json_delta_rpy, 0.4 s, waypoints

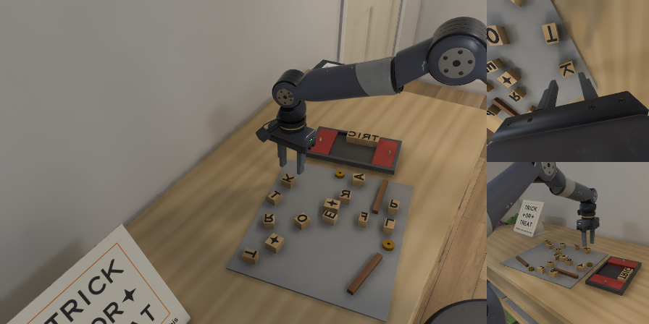R 665 218 864, 0 0 -100, 100 10 0, 43. Camera 138 851 1553, 58 -52 -63, -71 -70 -7

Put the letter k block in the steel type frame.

{"arm": {"position": {"x": 1.0, "y": 12.6, "z": -8.9}, "rotation": {"roll": 0.1, "pitch": -0.4, "yaw": 4.0}, "grip": 0.36}}
